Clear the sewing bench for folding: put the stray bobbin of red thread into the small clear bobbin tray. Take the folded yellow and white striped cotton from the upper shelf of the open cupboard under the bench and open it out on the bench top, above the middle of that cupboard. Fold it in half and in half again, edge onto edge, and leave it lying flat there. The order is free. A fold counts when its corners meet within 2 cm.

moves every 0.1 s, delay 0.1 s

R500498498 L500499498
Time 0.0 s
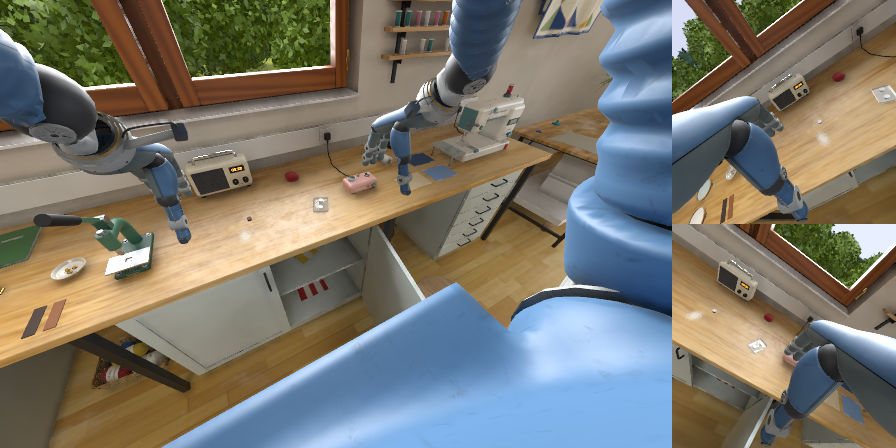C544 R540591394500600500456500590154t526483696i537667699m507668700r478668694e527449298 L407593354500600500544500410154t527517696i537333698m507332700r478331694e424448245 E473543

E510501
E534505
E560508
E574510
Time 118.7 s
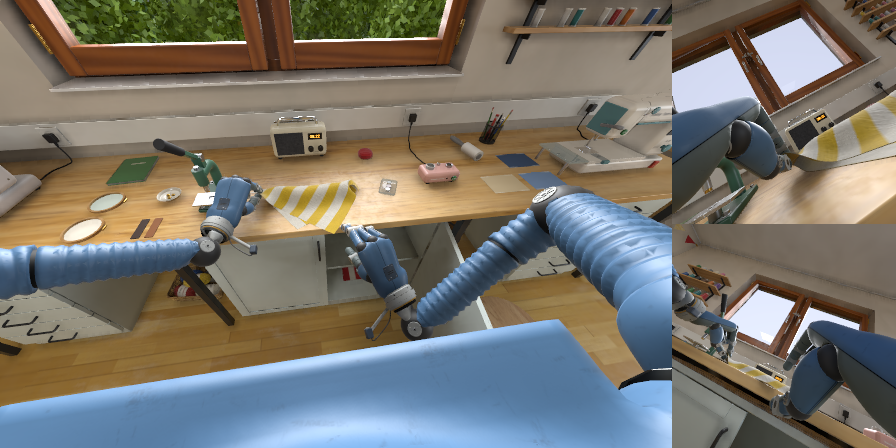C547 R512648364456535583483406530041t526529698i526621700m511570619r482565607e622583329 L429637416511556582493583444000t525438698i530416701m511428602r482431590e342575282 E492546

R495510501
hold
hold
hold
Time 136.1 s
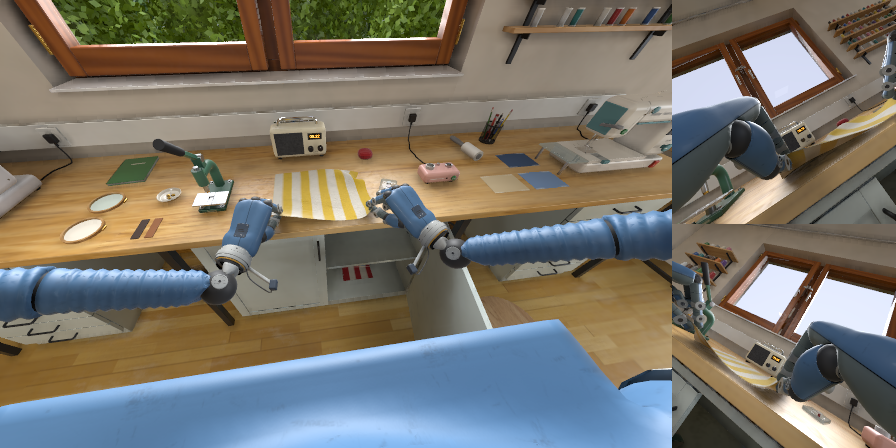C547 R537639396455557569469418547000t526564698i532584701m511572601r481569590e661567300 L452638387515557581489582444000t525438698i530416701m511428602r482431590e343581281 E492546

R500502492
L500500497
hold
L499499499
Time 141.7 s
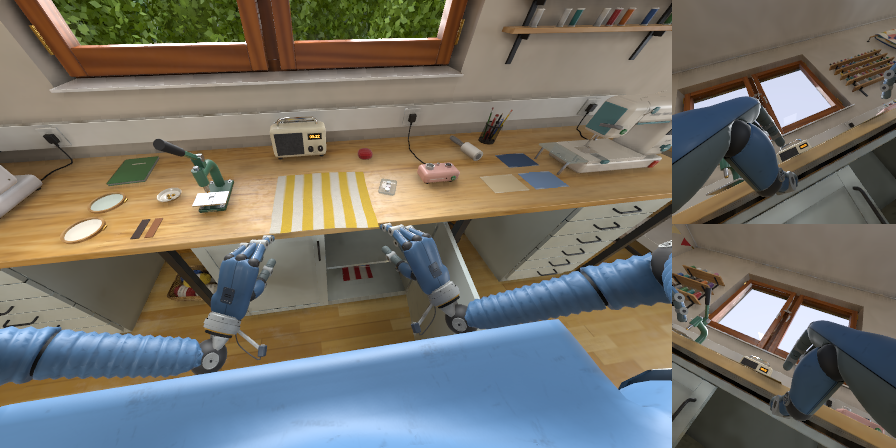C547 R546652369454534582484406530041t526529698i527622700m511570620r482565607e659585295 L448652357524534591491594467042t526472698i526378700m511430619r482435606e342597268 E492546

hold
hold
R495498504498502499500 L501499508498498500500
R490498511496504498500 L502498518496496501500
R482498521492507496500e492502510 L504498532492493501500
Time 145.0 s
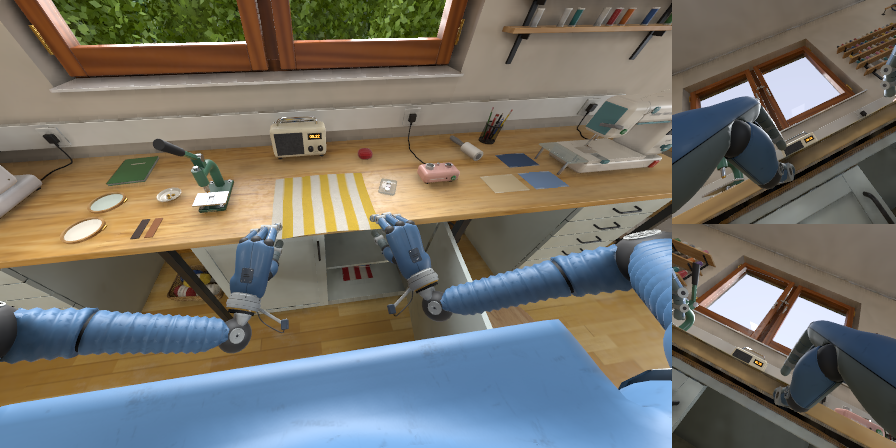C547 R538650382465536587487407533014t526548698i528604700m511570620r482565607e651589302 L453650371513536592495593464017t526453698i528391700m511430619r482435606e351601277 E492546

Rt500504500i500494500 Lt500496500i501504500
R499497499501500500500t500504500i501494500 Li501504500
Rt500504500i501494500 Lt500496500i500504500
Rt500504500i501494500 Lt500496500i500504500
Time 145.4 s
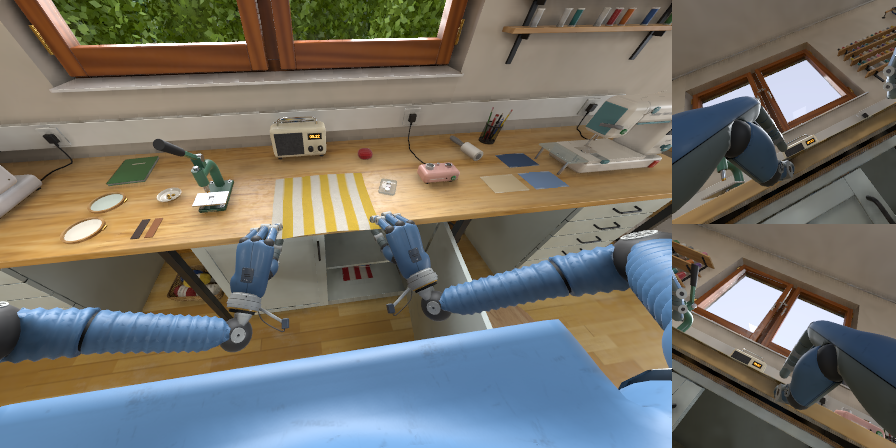C547 R538649382465534587487406532005t527553698i529597700m511570620r482565607e651590302 L453649372513534593495594466010t527449698i529396700m511430619r482435606e351601277 E492546

Rt500505500i501494500 Lt500496500i500504500
Rt500505500i501494500 Lt499496500i500504500
Rt500505500i501494500 Lt499496500i500504500
Rt500505500i501494500 Lt500496500i500504500
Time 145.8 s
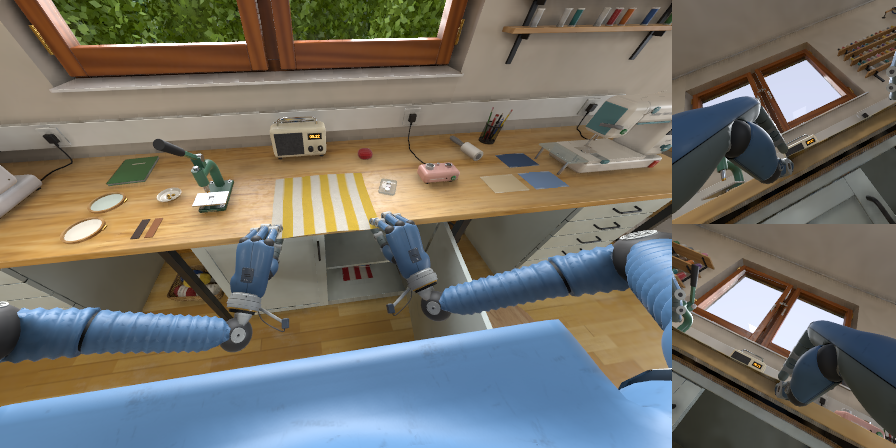C547 R538649382465534587487406532000t527558698i530589701m511570620r482565607e650590302 L453649372513534593495594466002t526444698i529401700m511430619r482435606e351601277 E492546

Rt500505500i501494499 Lt500496500i500504500
Rt500506499i501493498 Lt500496500i500504500
R500499499t500503499i500496499 Lt500496500i501504500
Rt501512496i502487496m500500498r500500498 Lt500496500i501505500
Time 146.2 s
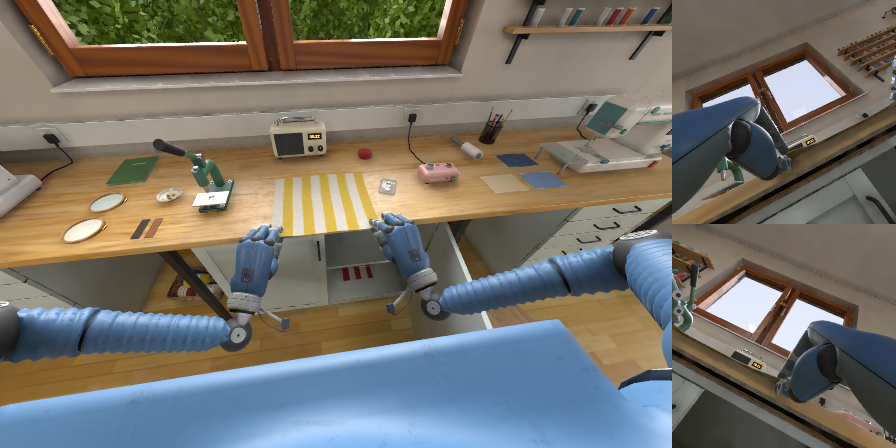C547 R538649382465534587487406532000t527560699i531587701m511570620r482565607e650590302 L453649372513534593495594466000t526439698i529406700m511430619r482435606e351601277 E492546

Rt502524492i504475491m500499495r500500495 Lt500496500i501505500
Rt503535487i506465485m500499495 Lt500496500i500505500
Rt503533487m500499495r500500495 Lt500495500i500505500
Ri506465485m500500495r500500495 Lt500494499i501507499
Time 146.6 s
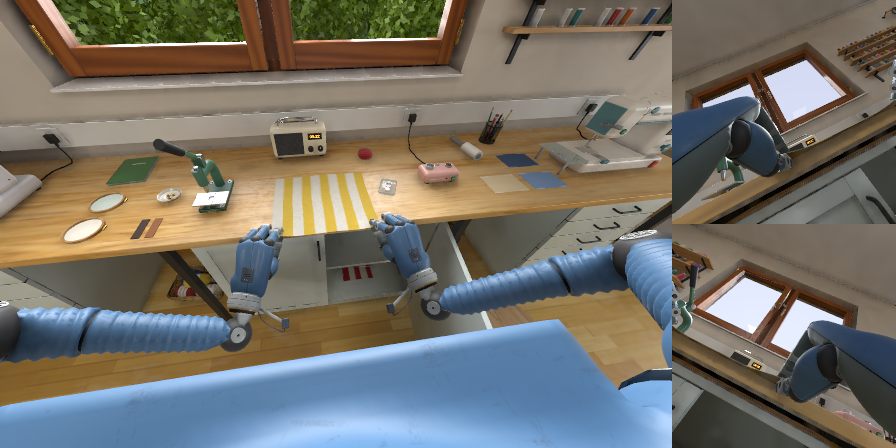C547 R538648382465533587488406531000t527564698i531586701m511569615r482565602e650590302 L453649372513534593495594466000t526436699i530410701m511430619r482435606e351601277 E492546

Rm500500495r500501495 Lt500492498i501508498
Rm500500495r500501496 Lt502479493i504520493m500500496r500500496
R500497500498500499500m500500495r500501496e503498498 L499495500499500499500t503467487i505531487m500501495r500500495
R500490501495500499500m500500495r500501496e508492496 L499488501496500499500t503463485i506535485m500501495r500500495
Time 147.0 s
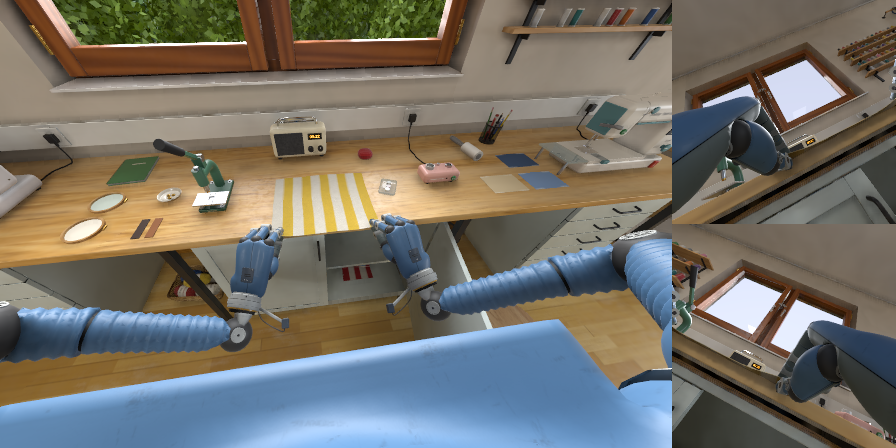C547 R538648382464533587488406531000t526564698i530586701m511569608r481566596e650590302 L453649372513534593495594466000t527436699i530411701m511430617r482435604e351601277 E492546

R499478506491500498500m500500495r500501496 L498476506492500499500t504463485m500500495r500500495
R499463511486500498500m500501496r500502497 L497462511487500498500m500500495r500499495
R498450520482500497500m500502498 L496450520483500497500m500500495r500499496
R497442530480500497500m500502498r500502499 L495443530480500497500m500500495r500499496e477447506
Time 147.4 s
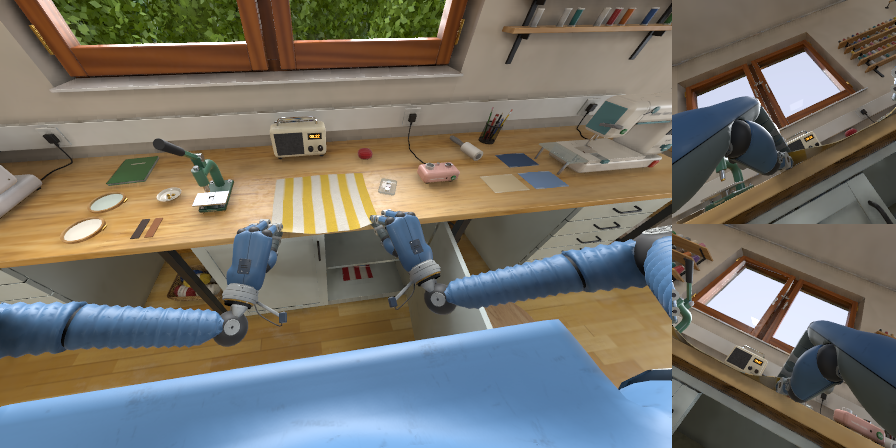C547 R538642385466543584487410541000t526564698i530585701m511570602r481568591e654585301 L453642374513543589497590457000t528436699i531411701m511430610r482435597e348596277 E492546

R495443536478499497500 L496444535478500497500m500500495r500499496e480444509
R494444541478499497500 L495445540478501497500m500500495r500499496e485442512
R493449547478499498500 L494450546479501497500m500499496r500499497e492442517
R493453551479499498500 L493455552479501496500m500498497r500498498e496442519
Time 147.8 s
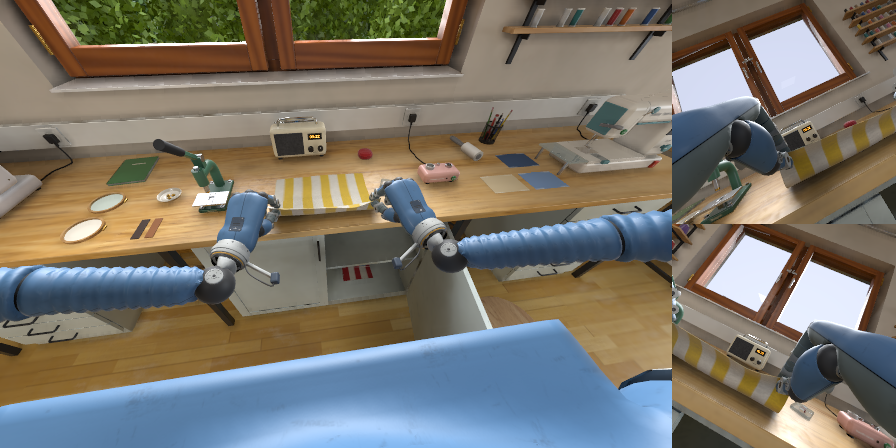C547 R537628397468563570484423562000t526565698i530585701m511572601r481569590e661568300 L451627385514563576499577436000t528435699i531411701m511430603r482433592e342579280 E492546

R492460556479499498500 L493462556479501496500m500498498r500498498e503443523
R492466560480500498500 L492467560480500496500e509446526
R491473563480500498500e471454535 L492474563480500496500e514450528
R491479565480500498500e463452539 L491480565480500496500e522453532
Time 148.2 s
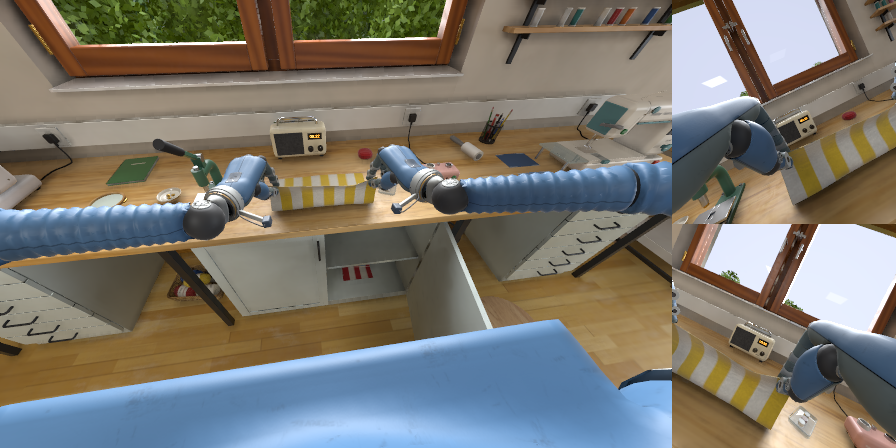C547 R535618414469579552481441578000t526565697i530585701m511572601r481569590e659552306 L450618403517579559500559420000t528435699i531411701m511428601r482431590e341561286 E492546

R491485565480501498500e456450541 L491487564480500496500e526456535
R492492563481501497500e447448543 L491494562481499497500e532461534
R493497557483501497500 L492499556483499497500
R495500547486501498500 L493502546487499497500
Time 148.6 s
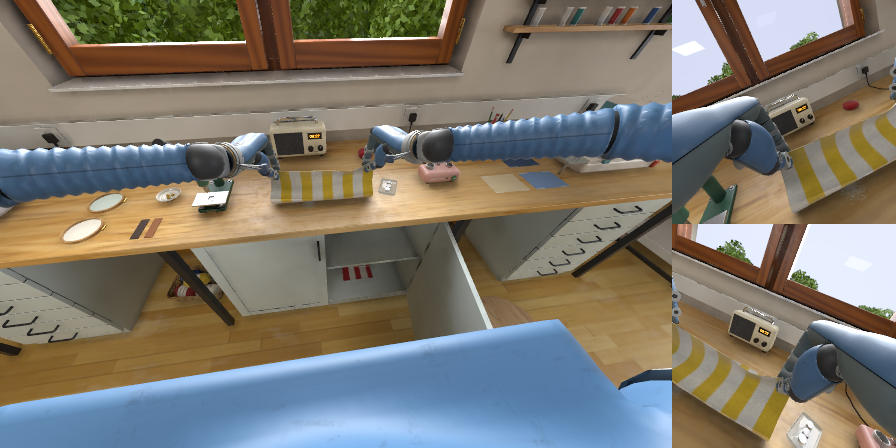C547 R533617432471590531479462590000t526565697i530585701m511572601r481569590e647536317 L448617421520591538501538408000t528435699i531411701m511428601r482431590e349546295 E492546

R496502538489502498500 L493504537490499498500
R497504531491502498500 L494506530492499498500
R497505528492502497500e438465525 L495507528492498499500e528499524
R498507526493502497500e438472524 L495509525492498499500e527505523
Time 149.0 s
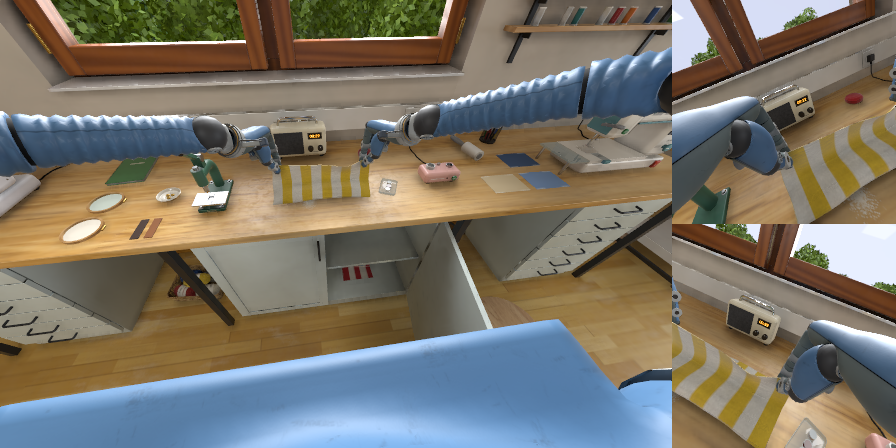C547 R532620443472594517478476595000t526566697i530585701m511572601r481569590e631521326 L447619433522594524502525403000t528435699i531411701m511428601r482431590e358537303 E492546

R498507524494502497500e443481521 L495510522493499499500e526509522
R499507522494502498500e455497519 L496512519493499499500e525512519
R498507519494501498500e468514518 L497512517494499499500e526515517
R498509518494501498500e479531517 L497512516494499499500
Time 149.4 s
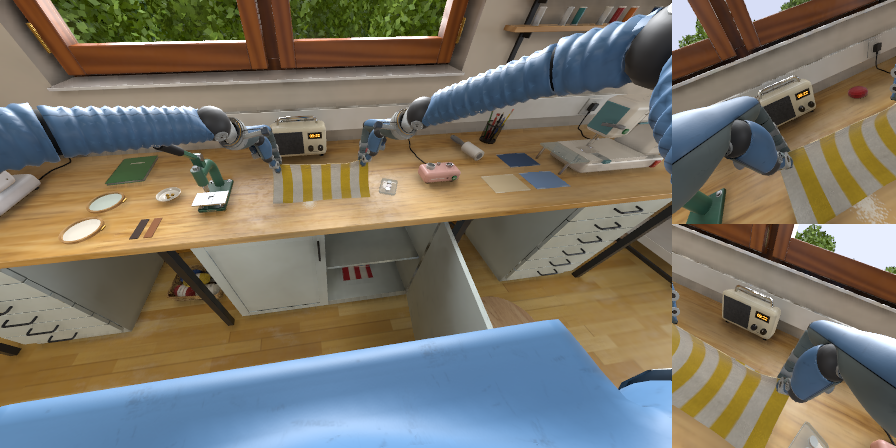C547 R532623451474596509479485597000t526566697i530585701m511572601r481569590e616513332 L446623439523596515503515401000t528435699i531410701m511428601r482431590e365537308 E492546

R497515517493501498500e482544518 L497517517493499500500
R498522518493501498500e481552518 L497523519493499499500e535516522
R498529516494500499500e478553518 L497528518495499499500
R498533514497500500500t504527490i506468487 L497532515
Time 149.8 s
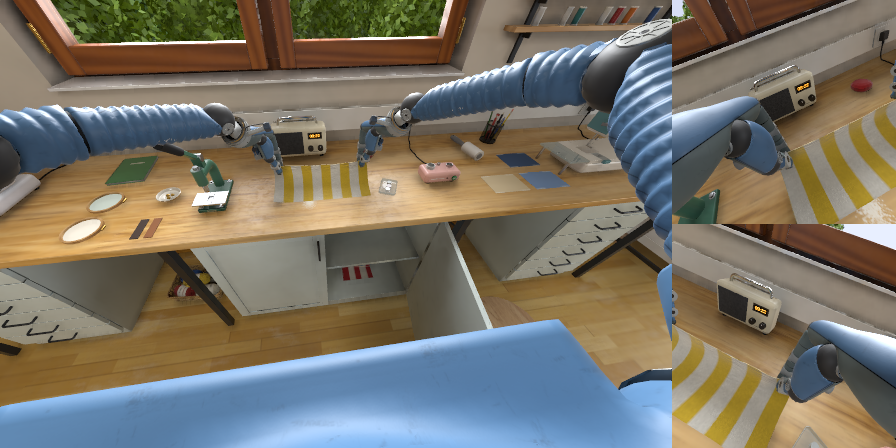C547 R531629457476597501479494598000t526566697i530585701m511572601r481569590e611522337 L445629445524597506503506400000t528435699i531410701m511428601r482431590e373541313 E492546

R499531510t504528489i506466486 L497531511
R499526506t504529488i507465485 L498526507
R499517503t504530488 L498518503
hold
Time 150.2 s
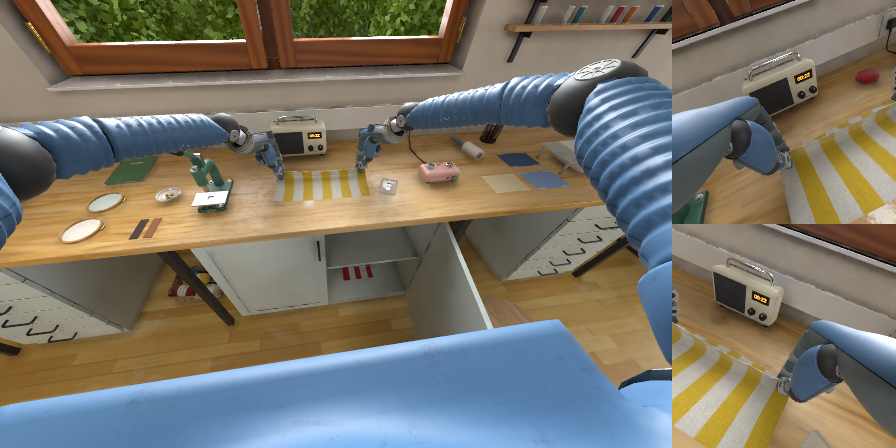C547 R531639460475597498478497598000t526565697i530585701m511572601r481569590e607533340 L445639449525597505503504400000t528435699i531410701m511428601r482431590e379546316 E492546

L499503499501500501500t502468487i504533486
Lt501474490i503526490m500499498r499499499
Rt503524491i505471489r500500499 Lt500480493i501520493r499499498
Rt502518494i504477492m500501498r500501498 Lt499482494i500519494m500500499r500499499
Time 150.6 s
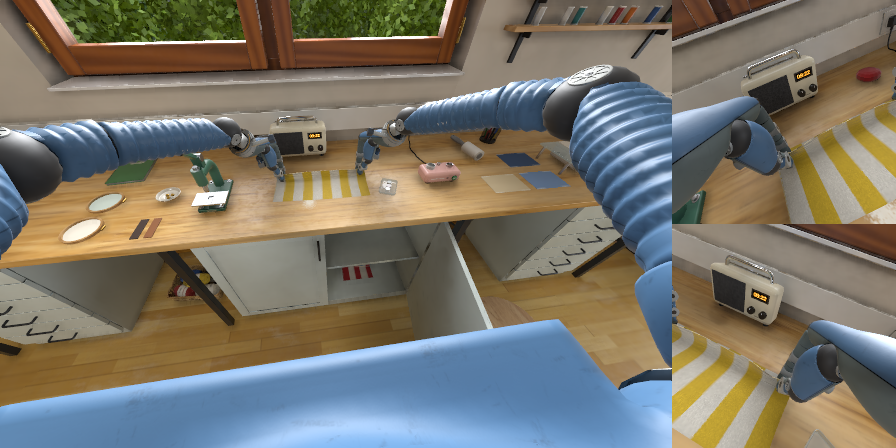C547 R530641461475597499479496598000t526565697i530585701m511572601r481569590e606535340 L445640449524597505503505400000t528435699i532410701m511427600r481431589e380547317 E492546

R500498498t501514496i502482494 Lm500500501
R500498498m500501500 Lr500501501
Rt502515495m500500501r500499501 Lt501480494m500500501
hold
Rm500499501 Lr500500501
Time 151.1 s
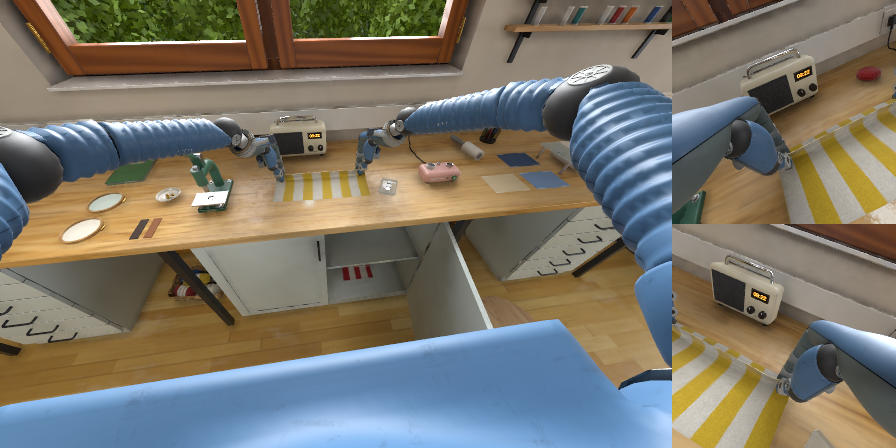C547 R531641461475597499479496598000t525563698i530584700m511573600r481569589e606535340 L445641449524597505503505400000t527436699i530410702m511427600r481431589e380547317 E492546

Rr500500501 Lm500501501
Rt502507497i501492497m500499505r500498504 Lt501490496i502511496m500502504r500501504
Rt501492499i499510500m500497511r500496510 Lt500507498i499492499m500505508r501504510
Rt501483500i497521500m500500513r500499511 Lt500518499i498484500m500500511r501502510
Rt502483500i499515498m500500510r500497511 Lt500521499i498480500m500500513r500501509
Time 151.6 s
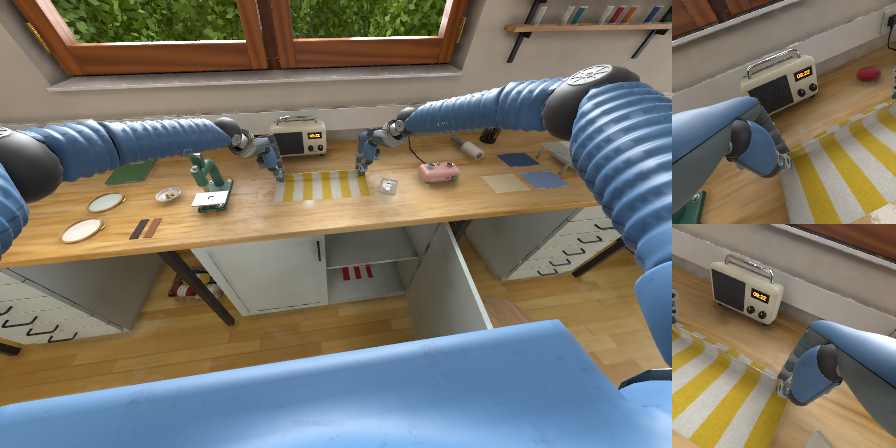C547 R531641461475597499479496598000t526558697i530587701m511570609r482566597e606535340 L445641449524597505503505400000t527438698i530408700m511431607r482434597e380547317 E492546

Rt500489500i498514499m500500504r500499508 Lt500514500i499491499r500501508
Rm500500504 Lm500501505
Ri499504501 Lm500500503
Rm499500503
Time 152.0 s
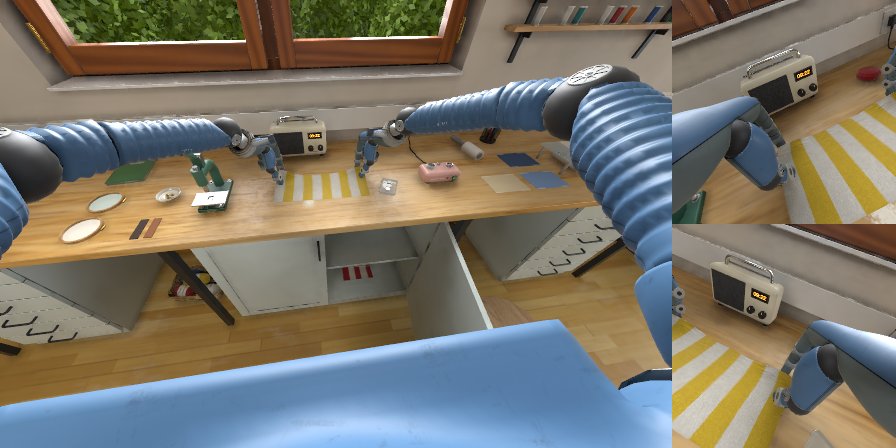C547 R531641461475597499479496598018t526544697i528605699m511570617r481565607e606535340 L445641449524597505503505400018t527456698i528394700m511431618r482435606e380547317 E492546

hold
R499497499t500500501 L500499499
R498498504m500500501 L499499503
R498499508 L499500508
R497500512 L498500512
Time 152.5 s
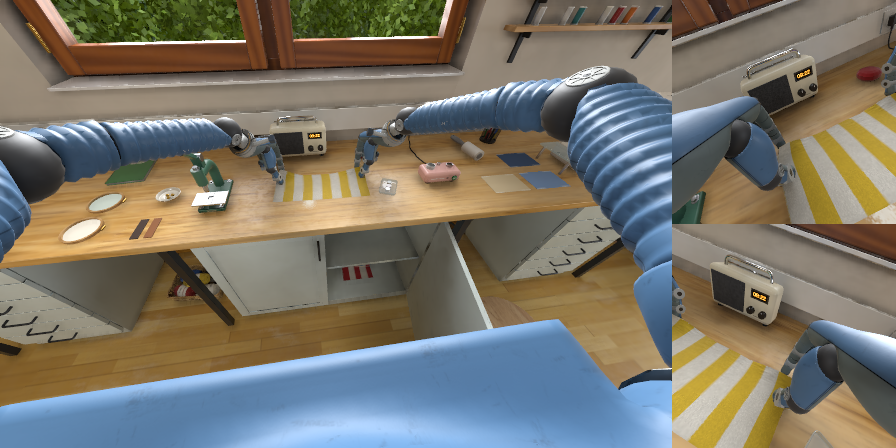C547 R530641462475597499479496598018t526544698i528606700m510570619r481565607e606536340 L445641450524597505503505400018t527456698i528394700m511431620r482435607e380548317 E492546

R498500514 L497500514
R497500514 L498499514
R497496513 L497496513
R498486509 L498486510
